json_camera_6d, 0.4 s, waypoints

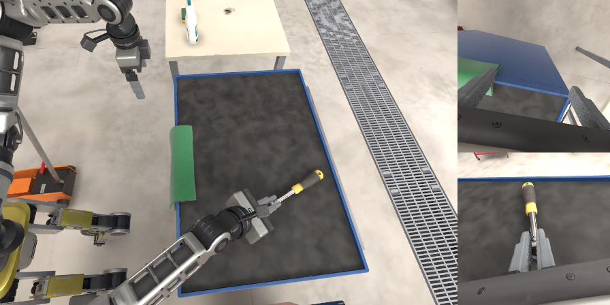R 116 129 626, 72 -17 67, 53 76 -37, 9. L -246 -209 683, -4 46 88, -11 -88 46, 110. Camera 648, 4 -46 -89
{"right": {"position": [0.116, 0.129, 0.626], "rotation": [0.449, -0.623, -0.641, 0.526, 0.764, -0.374], "gripper": 0.009}, "left": {"position": [-0.246, -0.209, 0.683], "rotation": [-0.992, 0.082, -0.091, -0.115, -0.882, 0.457], "gripper": 0.110}}

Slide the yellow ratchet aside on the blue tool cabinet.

{"right": {"position": [0.009, 0.223, 0.574], "rotation": [0.677, -0.492, -0.547, 0.275, 0.859, -0.433], "gripper": 0.000}, "left": {"position": [-0.247, -0.209, 0.682], "rotation": [-0.992, 0.082, -0.090, -0.115, -0.882, 0.456], "gripper": 0.110}}
